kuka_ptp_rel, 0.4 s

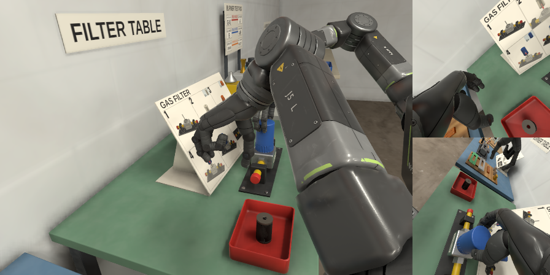R joints 150 40 -131 103 -31 50 138, 464 -117 156, -1 0 -100, 23 97 0, 46, tips 13 16 124, 25 76 126, 6 78 125, -10 43 56, -22 42 51. L joints 117 54 -69 113 83 -96 52, 479 216 217, 0 0 -100, -100 9 0, 60, tips 15 -10 124, 24 -84 125, 7 -84 125, -10 -40 66, -21 -39 60. Torso joints 180. Base. Camera 337 622 459, 37 -83 -42, -92 -38 -5

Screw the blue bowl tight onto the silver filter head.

R: PTP_REL {A1 -2.37, A2 0.86, A3 2.92, A4 -0.67, A5 -1.96, A6 1.73, A7 0.83}
R: GRIP(34.4)
R: SET_thumb({thumb_x -5.9, thumb_y -43.8, thumb_z 14.2})
R: SET_index({index_x 3.3, index_y 23.4, index_z 5.1})
R: SET_middle({middle_x -0.4, middle_y 22.9, middle_z 7.0})
L: PTP_REL {A1 -0.13, A2 0.06, A3 -0.06, A4 0.09, A5 -0.06, A6 0.10, A7 0.03}
